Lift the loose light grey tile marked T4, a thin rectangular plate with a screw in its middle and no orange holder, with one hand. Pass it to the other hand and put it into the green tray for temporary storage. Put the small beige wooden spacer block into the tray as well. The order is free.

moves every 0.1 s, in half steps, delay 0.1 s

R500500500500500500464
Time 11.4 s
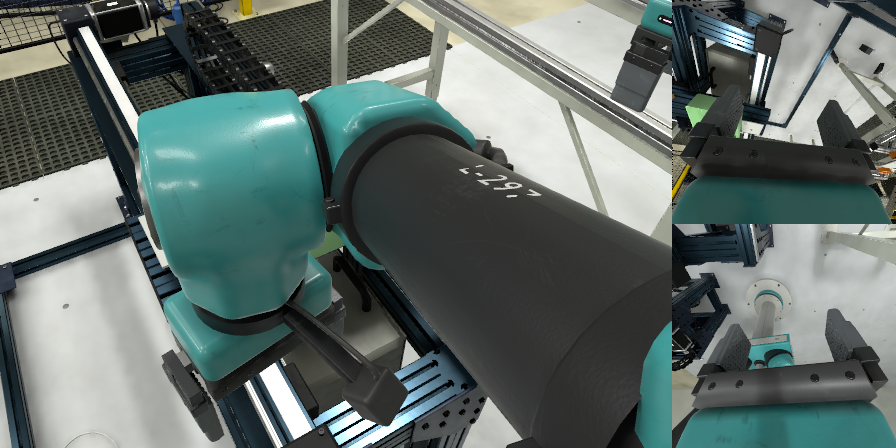C547 R591586386500600500578500563094 L484594297500600500422500437094

R491504505
R478514512
R459528526502502501500
R441540539
R428550544502502501500
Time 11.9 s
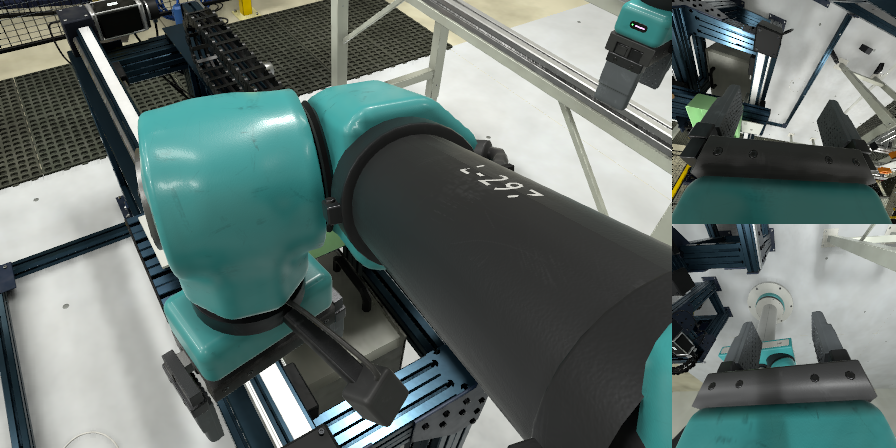C547 R583592392500600501578500562058 L485594297500600500422500437094

R424556544503502503500
R421558546503504503500
R421556546
R425558545504502502500
R427562546506504502500
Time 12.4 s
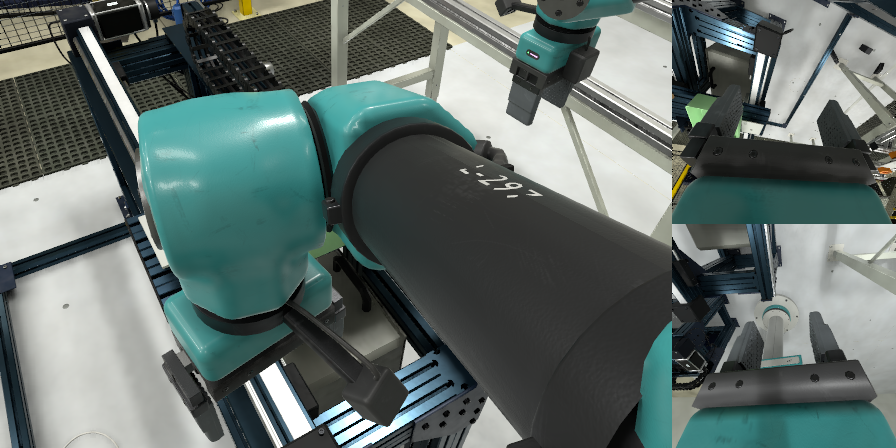C547 R562607404498600502580500560058 L485594297500600500422500437094

R425568547503504503500
R427570546503504503500
R432572546505504504500
R436568541505504504500
R438572540506504502500
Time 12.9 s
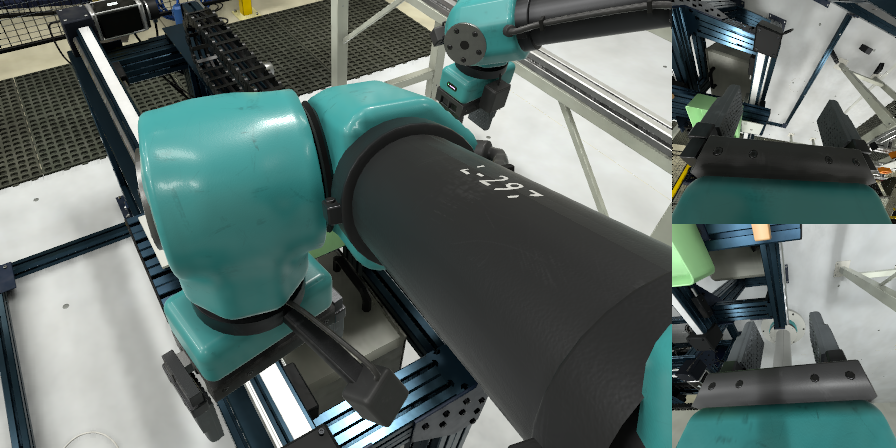C547 R542626416496600506582500557058 L485594297500600500422500437094

R441578539506504502500
R449586535505506504500
R460586529505506504500
R473574524505504504500
R486550514
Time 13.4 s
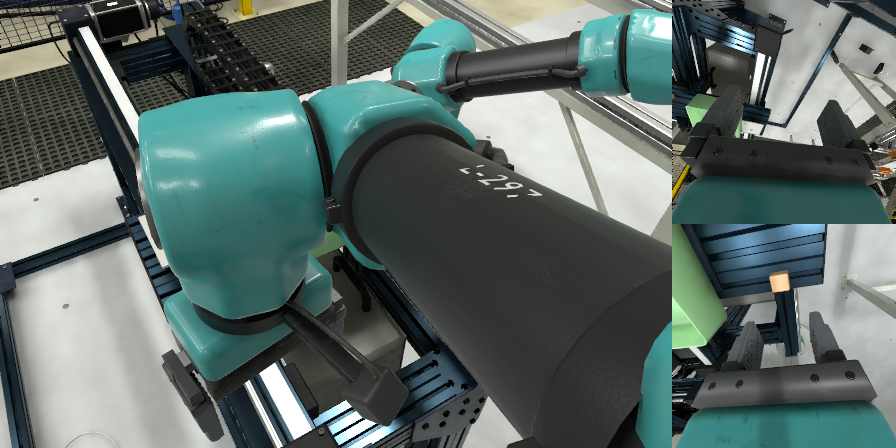C547 R530648425494599510585500553058 L484594297500600500422500437094

R493524506504502502500
R495512502502502501500
R497504503
R499502502
hold
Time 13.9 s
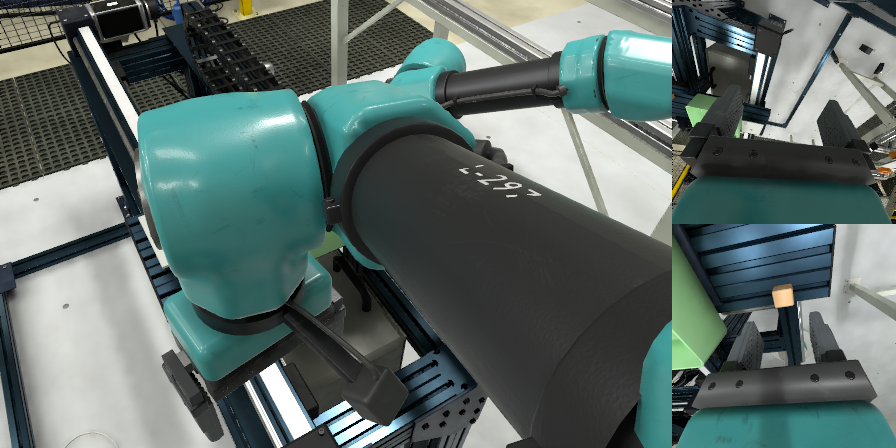C547 R529652426493599511585500552058 L484594297500600500422500437094

hold
R500504500502500501500
R498516506507502503500
R495530511510504506500
R494550515513504510500
R492564514513502510488
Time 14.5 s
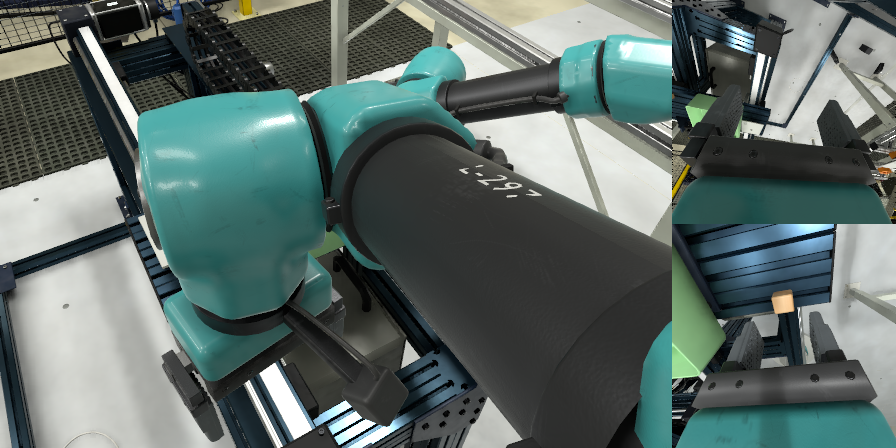C547 R528657427490598517586500551058 L484594297500600500422500437094

R491562511509502506500
R491546511
R494530509502500501500
R498516506
R499506502
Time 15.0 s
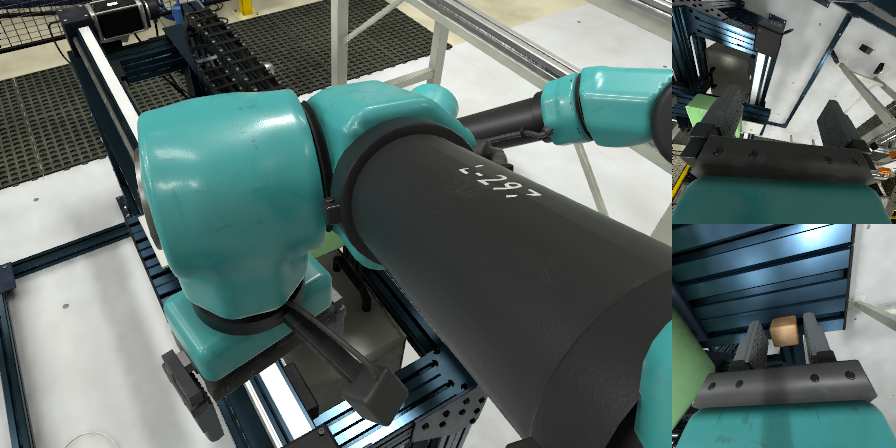C547 R526669430487597522587500550046 L485594297500600500422500437094

hold
hold
R500500500500500500460
R500500500500500500460
R500500500500500500460
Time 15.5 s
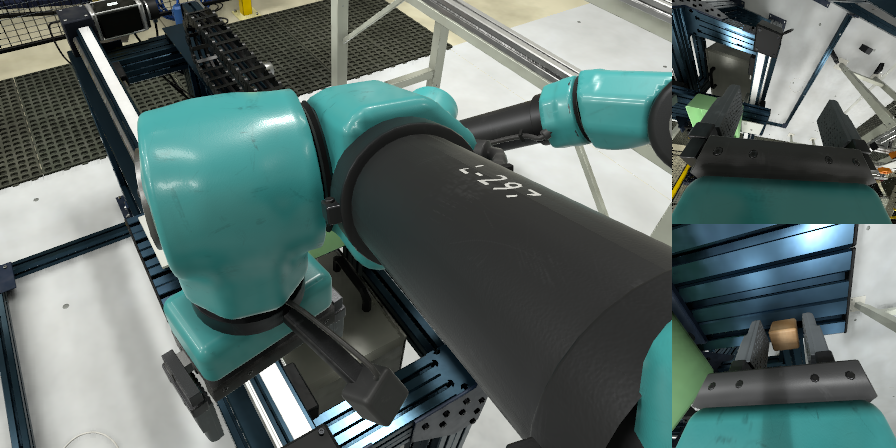C547 R526670430487597522587500550035 L484594297500600500422500437094

R500500500500500500465
hold
hold
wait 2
R500484500
R496464498
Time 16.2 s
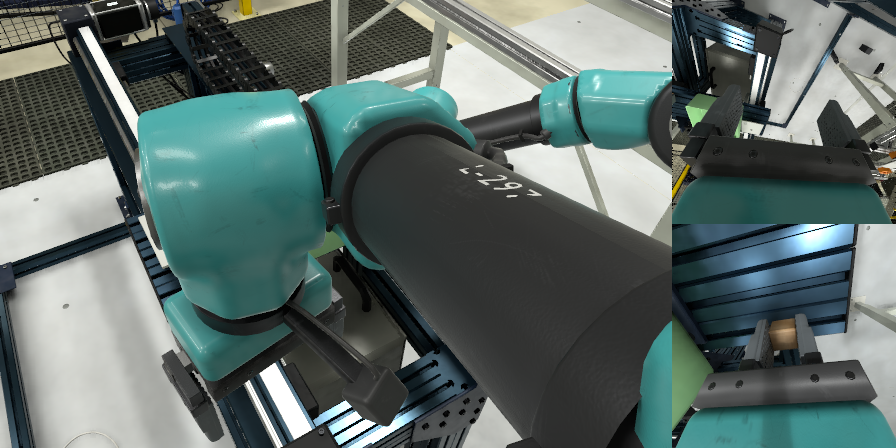C547 R526669430487597522587500550029 L484594297500600500422500437094

R488438493
R480422485
R467414476
R455424468
R441436459500498500500
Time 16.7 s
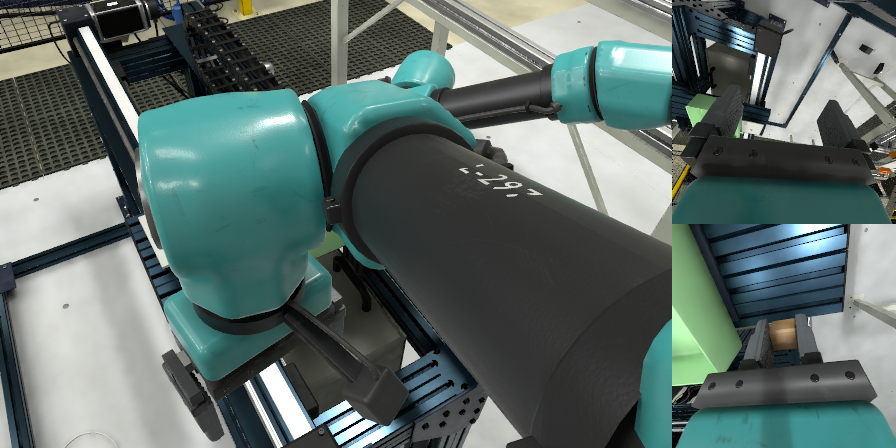C547 R519649425487597522587500550029 L484594297500600500422500437094

R433452453
R423472449
R417488449
R413502449
R419508454
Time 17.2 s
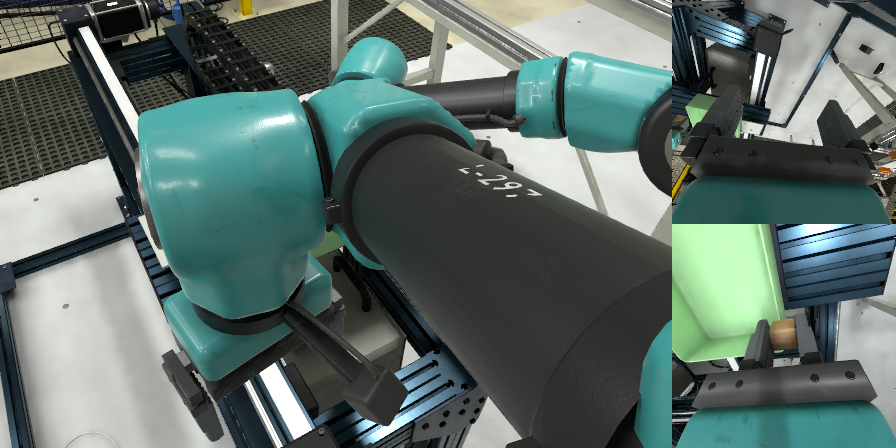C547 R498642412487597522586500551029 L485594297500600500422500437094

R440510462
R461506473
R481504488
hold
hold
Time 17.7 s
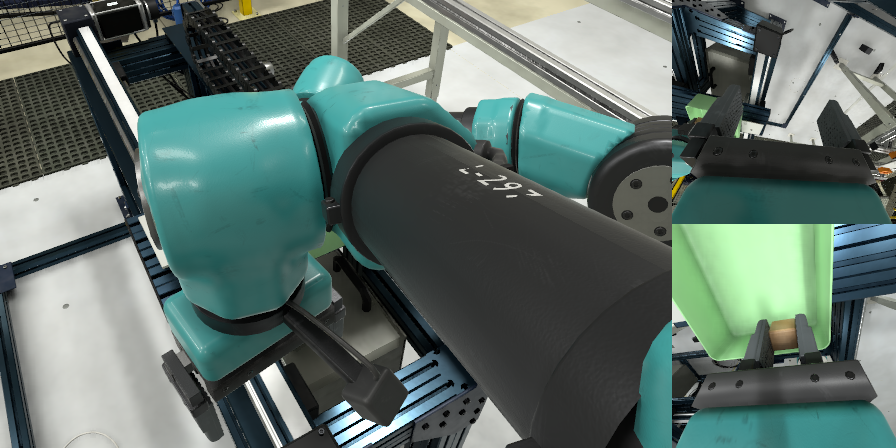C547 R488644406487597522586500551029 L484594297500600500422500437094

hold
R501514498
R501532498
R498554499
R496566500
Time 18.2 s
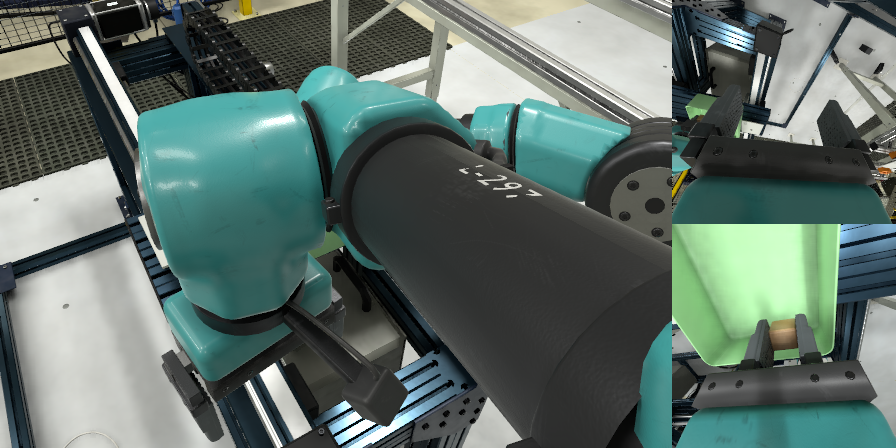C547 R488650406487597522586500551029 L485594297500600500422500437094

R498570499
R501560498
R501546498
R503532499
R502520501
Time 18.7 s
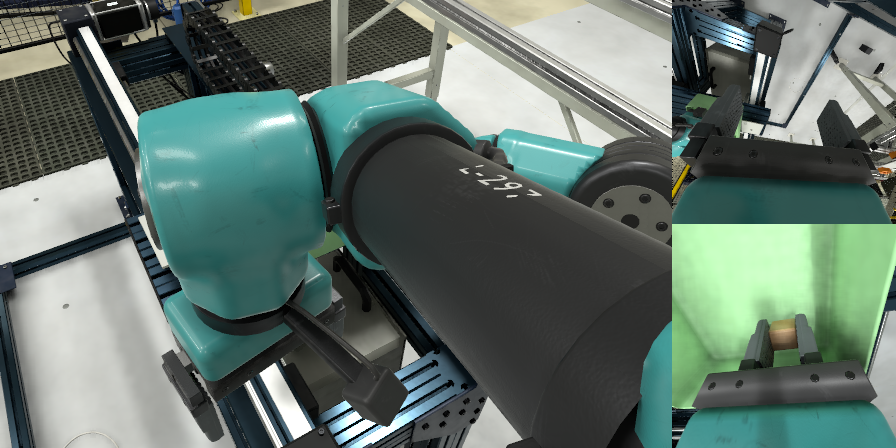C547 R488665405487597522586500551029 L484594297500600500422500437094

R500512500
hold
R500502500
hold
hold
R500500500500500500515
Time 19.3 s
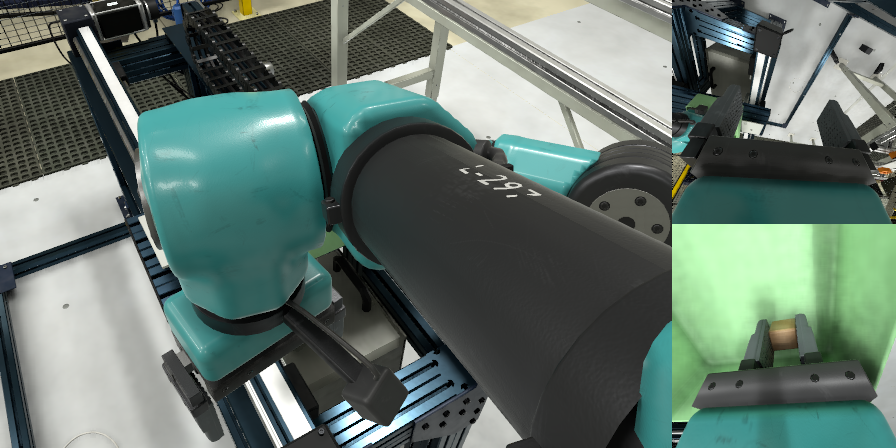C547 R488666405487597522586500551029 L484594297500600500422500437094

R500500500500500500510
hold
hold
R501488498500500500507
R503468497
R503438493
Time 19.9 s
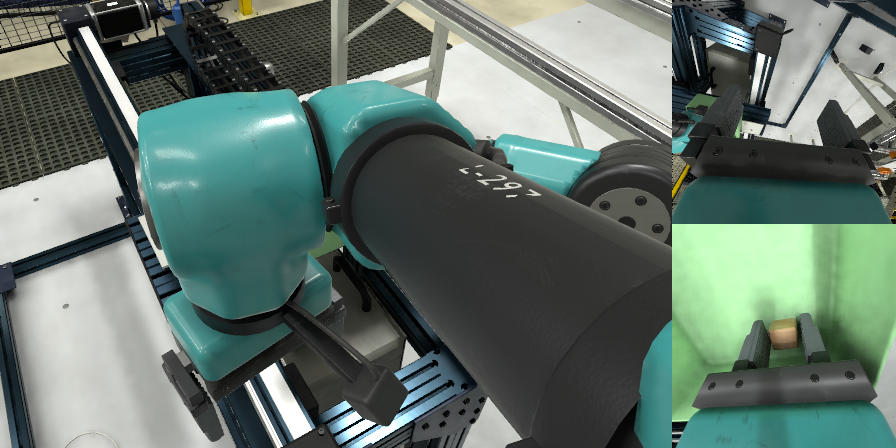C547 R488664405486597522586500551044 L484594297500600500422500437094

R503412488
R503406488
R504426491
R502458496
R501482498
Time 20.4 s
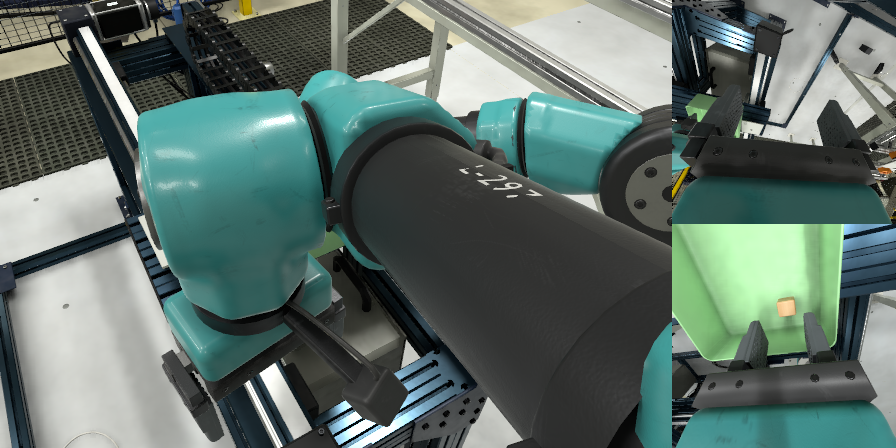C547 R489644403486597522586500551046 L484594297500600500422500437094

hold
hold
hold
R503496499496498505503 L491506511503506499482
R508490497492498510500 L482512527506512500500
